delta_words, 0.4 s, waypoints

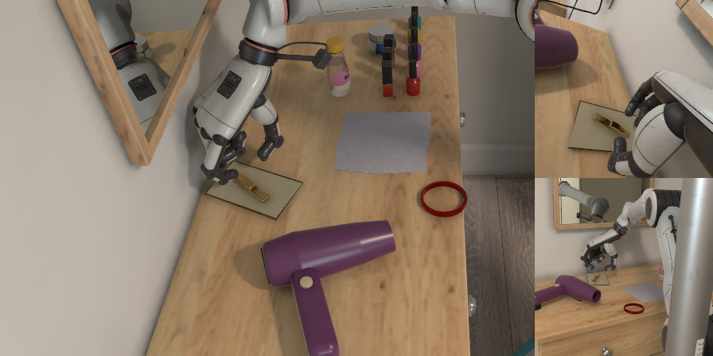R -160 720 757, 0 100 1, -79 0 -62, 26, tips 24 34 155, 24 100 156, 9 62 105, -14 57 94, -31 56 85. Camera 1664, -12 70 71, 98 17 0

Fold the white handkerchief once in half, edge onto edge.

R right 155 up 3 away 48 cw 22 open 1t499499500i500500500m500500499r500500500l500500500
